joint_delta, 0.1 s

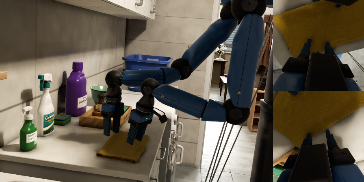R joints -34 38 50 0 -88 -120, 550 102 59, 0 -1 -100, 44 90 -1, 48. L joints -6 -6 111 5 -91 -19, 439 156 57, 22 -11 -97, -44 -90 0, 48. Torso joints 780. Base. Camera 252 1357 479, 16 -97 -18, -98 -17 7

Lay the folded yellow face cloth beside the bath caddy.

R495508480504515425500 L469490502476526607500 B500500500
